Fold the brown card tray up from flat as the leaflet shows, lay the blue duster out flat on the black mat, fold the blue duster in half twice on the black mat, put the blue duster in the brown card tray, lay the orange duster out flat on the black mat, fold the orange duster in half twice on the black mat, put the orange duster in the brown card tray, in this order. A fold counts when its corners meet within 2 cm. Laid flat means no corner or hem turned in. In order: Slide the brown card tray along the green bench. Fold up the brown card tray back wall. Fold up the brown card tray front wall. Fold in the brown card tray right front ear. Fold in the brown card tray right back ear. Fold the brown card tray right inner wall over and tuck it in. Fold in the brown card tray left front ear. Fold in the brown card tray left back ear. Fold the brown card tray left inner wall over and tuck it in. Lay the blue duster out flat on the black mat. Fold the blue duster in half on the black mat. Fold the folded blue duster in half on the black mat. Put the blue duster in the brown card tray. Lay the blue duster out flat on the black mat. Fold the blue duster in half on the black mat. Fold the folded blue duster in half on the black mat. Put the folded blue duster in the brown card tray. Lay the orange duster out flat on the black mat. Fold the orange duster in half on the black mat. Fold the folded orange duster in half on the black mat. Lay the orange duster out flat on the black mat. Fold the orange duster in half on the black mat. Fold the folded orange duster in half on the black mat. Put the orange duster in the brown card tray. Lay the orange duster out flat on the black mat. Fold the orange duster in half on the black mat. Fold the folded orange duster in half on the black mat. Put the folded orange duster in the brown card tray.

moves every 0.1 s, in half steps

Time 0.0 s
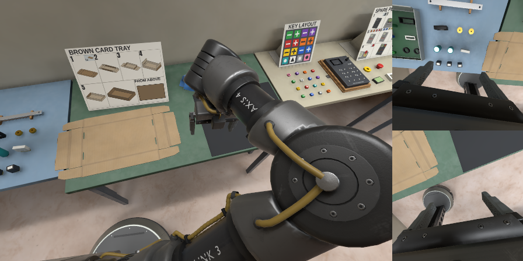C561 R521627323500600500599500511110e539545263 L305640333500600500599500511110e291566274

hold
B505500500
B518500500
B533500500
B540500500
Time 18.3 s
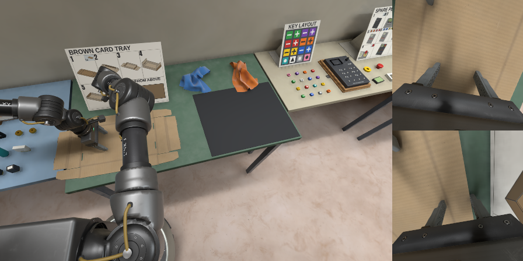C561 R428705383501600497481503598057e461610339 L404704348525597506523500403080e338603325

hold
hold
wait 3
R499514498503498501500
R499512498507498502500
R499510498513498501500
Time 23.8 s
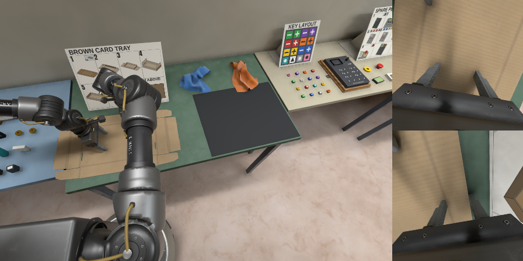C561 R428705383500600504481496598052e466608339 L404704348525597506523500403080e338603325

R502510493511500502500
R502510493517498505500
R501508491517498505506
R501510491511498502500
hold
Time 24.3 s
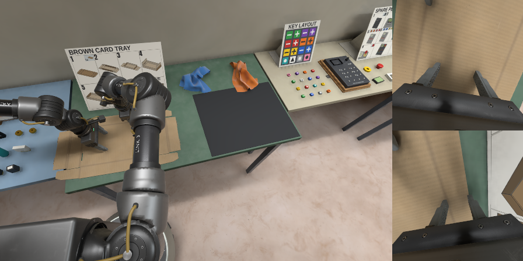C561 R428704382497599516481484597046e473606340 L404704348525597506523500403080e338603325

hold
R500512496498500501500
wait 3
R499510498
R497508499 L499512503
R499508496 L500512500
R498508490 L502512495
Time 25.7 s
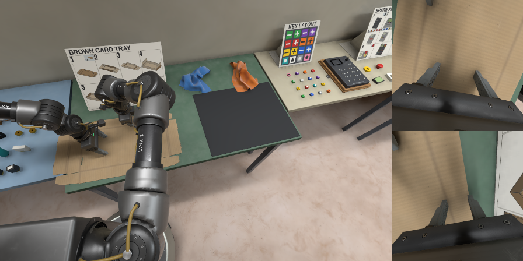C561 R429704376497599516479484597047e478605340 L405704342525597507524500403080e338603325

R509508456 L513510455e509504501
R509508454500496500500 L514510452498496501500
R510508452 L514510452
R508508452500496500500 L514512452500498500500
R509508454 L515512454499498498500
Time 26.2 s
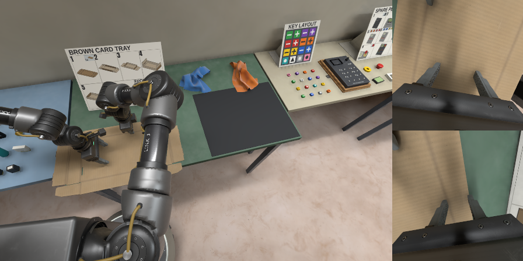C561 R431704367497599516477484596047e484604340 L408704332524597507527500404080e340602325

R507508455e515496499 L513512455
R508508457498496501500 L512510457498498501500
R506508459 L511510462498498501500
R505508468 L512510468
R504508475 L508510476
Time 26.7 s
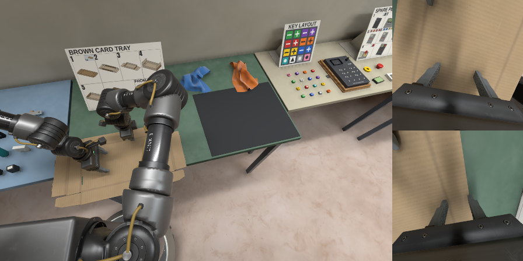C561 R433704357497599515474484595047e486603340 L411704321524597508529500404080e343603325

R502508482501498502500 L506510483
hold
hold
R499508496 L502510495500500500500
hold
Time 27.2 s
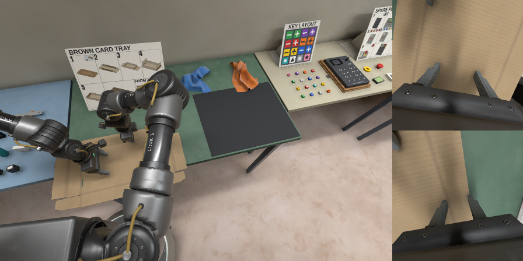C561 R433704355497599516474484595047e487603340 L411704320524597508530500404080e344603326

hold
hold
R499494498500500500513 L501504497
R499480498498502501528 L503498497
R497468497491502499500 L504488492502500499500
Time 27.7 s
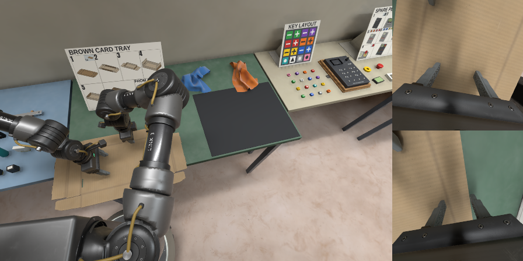C561 R433702355497599514474486596065e487602339 L412704319524597508530500404080e344603325

R492464496482502496526 L507480485504500500500e515478499
R489472493476500494500 L509480478507502502500
R490478495475500494507 L510486475507502502500
R492484496475502494500 L512490474507502502500
R492486496474502493506 L513492472508502504500
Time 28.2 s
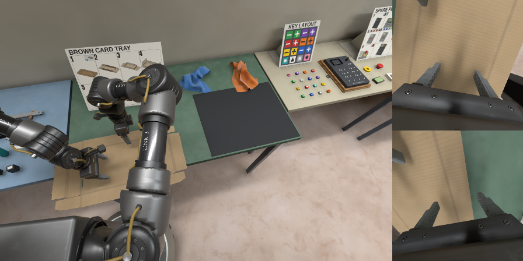C561 R431696354501600496475504597091e482598339 L414700314524596512529505404080e349599325

R492488495474502493500 L511494472510502503500
R492488495476500492506 L510494471510504503500
R493490494476500494500 L510494471509504501500
R492492495476500494505 L511494472510502503500
R492494496475502494500 L513496472510502503500
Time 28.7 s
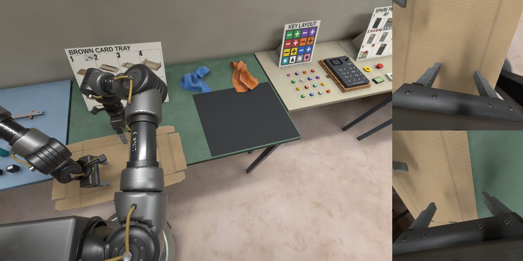C561 R430693353507597475476526593108e472598339 L416699307522596519526513404080e360597324

R494498496474502493500e431508493 L512498470510502503500
R496508495474502493500 L512500470507502502500e547520494
R496518495476500494500e421520487 L511504472507502502500e536532493
R499524496479500495500 L508510480505502502500
R500522500486500497500 L502514493
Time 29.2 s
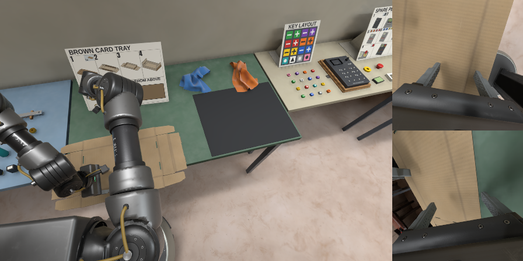C561 R428696351512588453479548585108e454603337 L419699300520595525524520405080e371601322

R500512500493500498500 L501512497
L500514500
R500500500 L499512498
L500510500
L500508500
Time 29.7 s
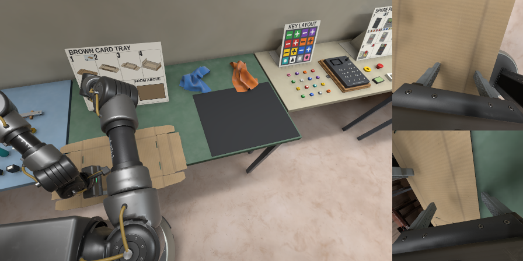C561 R429697352512587452479550584108e450605336 L419702300520595525524520405080e372603322

L500508500
L500508500e492522503
L500506500
L500504500
hold
hold
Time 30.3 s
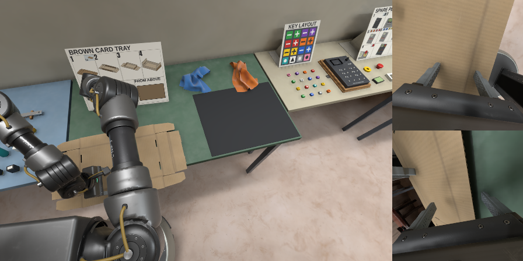C561 R429697352512587452479550584108e450605336 L419703300520595525524520405080e371606323

hold
hold
R499498498
hold
R501498497
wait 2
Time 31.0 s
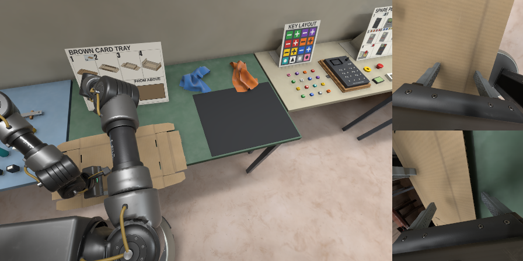C561 R429696351512587452479550584108e451605336 L419703300520595525524520405080e371606323

hold
R502502489
R506502476
R508502469
R507502472
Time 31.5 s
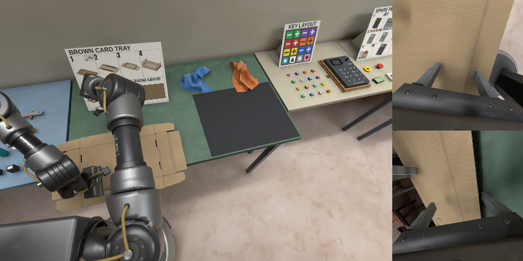C561 R429697348512587452479550584108e456604338 L419703300520595525524520405080e371606323

R503500480 L500496500
R501500491 L500490500
L500482500
L499478503
L497472514
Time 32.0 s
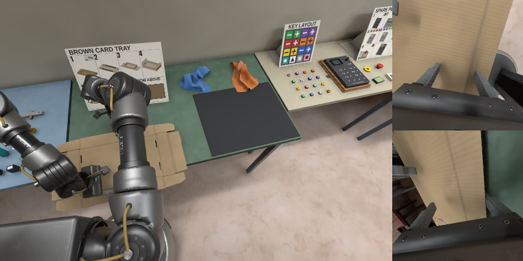C561 R430697345512587452479550584108e459604338 L419701300520595525524520405080e371604323

L492468531499500498505
L493462550497500491500
L492462560492502479511
L498472558490502472500
L503488548489504466507
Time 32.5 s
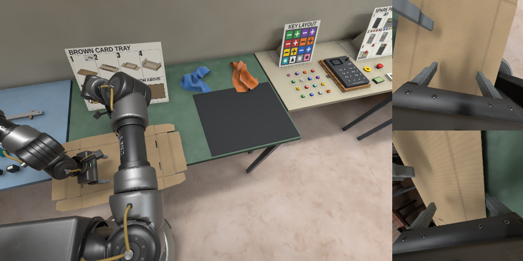C561 R430697345512587452479550584108e459604338 L418692311531593521525513404092e349602325

L508504540489504464500
L509512537489502464500
L508526527492502473500
L508536516
L508536504498500494500
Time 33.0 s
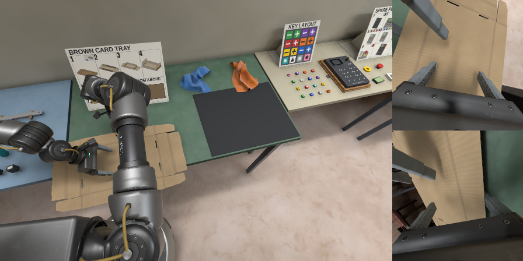C561 R430697345512587452479550584108e459604338 L420695319552584513524500403099e325620322

L507524502499500498504
L502520499
L500518500
L500520500
L500522500
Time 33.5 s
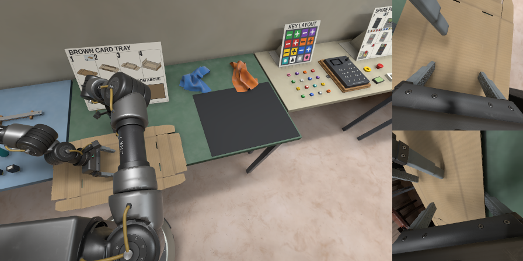C561 R430697345512587452479550584108e459604338 L421701320553584514524500403102e325625322

L500524500e501514497
L499526498
L497522499496500501503
L497518499496498501503
L498516501496498501503
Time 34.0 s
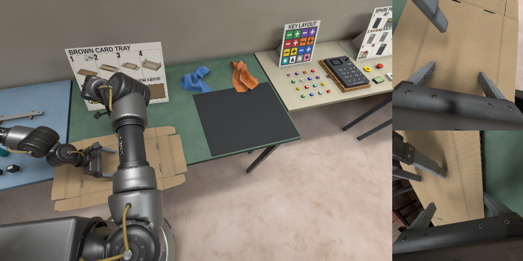C561 R430697345512587452480550584109e459604338 L421703319554583514524501403104e325626321

L498516501496498501496
hold
hold
hold
hold
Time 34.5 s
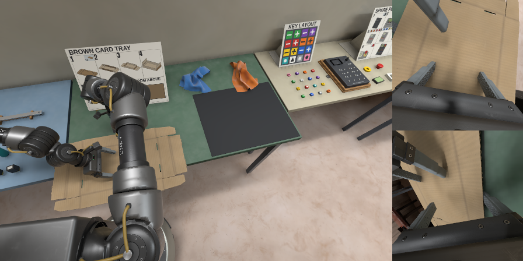C561 R430697345512587452480550584108e459604338 L421703319554583514524500403101e324627321

R505492490504502500500
R508488480507504502500
R509484473512504504500 L498514501
R507484472517502505500
R506486470521500505500
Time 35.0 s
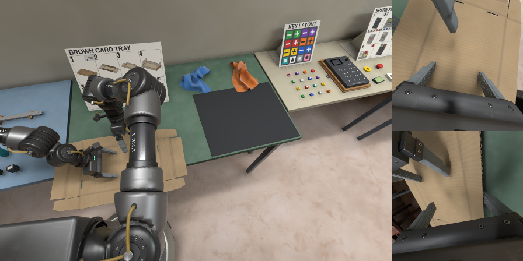C561 R432695342510591459481542589109e470601340 L421703319554583513524500403100e324627321

R504488471522498507500
R503490469522498507500 L495514504499498503500
R505492468522500507500
R505494468522500507500
R505496468522498507500
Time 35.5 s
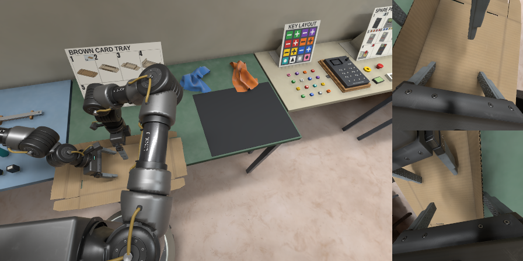C561 R433693335505598481479519596109e483598339 L421703319554583513524500403100e324627321

R506500470521498505500
R505502473518498504500
R504504475514500503500
R502504478510500503500
R503502484505500502500
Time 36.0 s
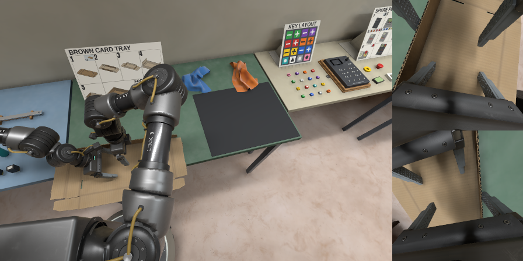C561 R434694330502600495479505598109e486597339 L421703319554583513523500403100e324627321

R501500491501498502500
hold
hold
R504500488500502500500
R506502481503506501500
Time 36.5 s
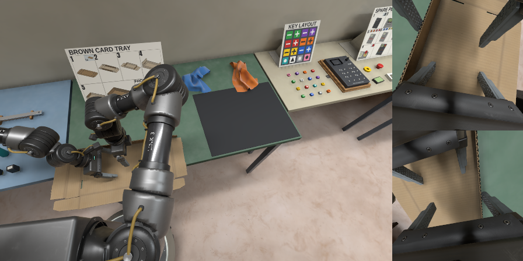C561 R434694329501600497480503598109e487598339 L421703319554583513523500403100e324627321

R507504478
R506504481502502499500
R505504485502500499500
R504502492
R501500504500500500500
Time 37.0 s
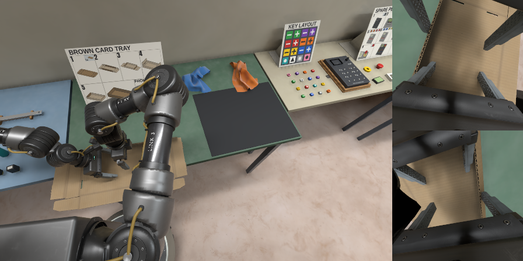C561 R435695326500600500481500598109e487598339 L421703319554583513523500403100e324627321

R499498515
R496496525500500500500
R495496527e496488500
R497496520
R499498509
